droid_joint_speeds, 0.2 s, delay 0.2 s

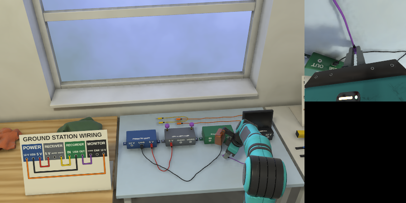R joints -13 2 118 24 56 -86, 617 204 39, 2 34 -94, -100 7 0, 9. Camera -576 39 1253, 72 36 -59, 42 -91 -3

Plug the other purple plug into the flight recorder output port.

[-0.03, 0.01, -0.06, -0.28, -0.32, 1.33, 1.00]
